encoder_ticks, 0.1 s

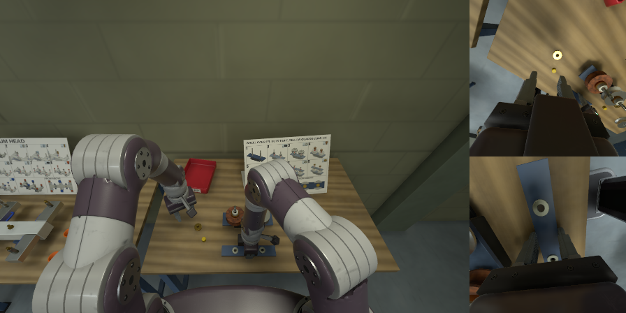R joints -25 32 49 96 3 3 -67, 328 -61 14, 0 0 -100, -100 1 0, 40. L joints -1 14 33 104 1 28 28, 402 180 169, 1 -1 -100, 46 -89 1, 43. Torso joints 805. Base. Camera 24 0 835, 72 -1 -69, -1 -100 0
1758,2407,2604,3144,2084,2081,1282,40,2033,2207,2429,3230,2055,2368,2371,43,805,0,0,2048

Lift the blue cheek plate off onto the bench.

1759,2406,2607,3141,2090,2082,1274,30,2033,2207,2429,3229,2055,2369,2371,43,805,0,0,2048
